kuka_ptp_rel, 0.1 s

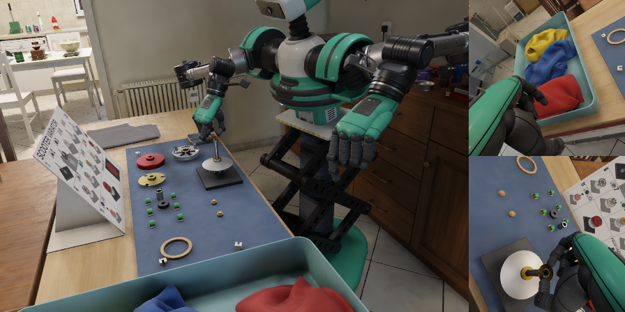R joints 88 29 -74 121 59 -98 68, 426 1 145, -18 -9 -98, 95 25 -20, 9, tips 18 29 107, 18 64 107, 6 44 67, -9 41 60, -21 40 54. L joints 59 115 -42 103 111 -56 -6, 436 535 258, 0 0 -100, -100 0 0, 38, tips 15 -10 124, 15 -82 125, 6 -43 74, -10 -40 66, -21 -39 60. Torso joints 177. Base. Camera 913 921 572, -47 -78 -43, -84 54 -6

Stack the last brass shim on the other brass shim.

R: PTP_REL {A1 -0.76, A2 0.43, A3 -0.32, A4 0.23, A5 -0.74, A6 0.93, A7 0.08}
R: GRIP(5.9)
L: GRIP(37.9)
